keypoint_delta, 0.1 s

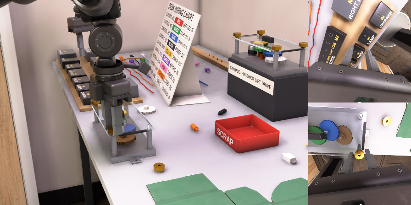R -109 382 876, 0 100 0, 57 -1 -83, 32. L -240 318 1390, 0 100 0, -81 0 -59, 35. Base. Camera 1272, -1 35 94, 100 3 0

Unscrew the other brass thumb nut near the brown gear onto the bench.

R500499500503500497498500504 L500500500 B500500500
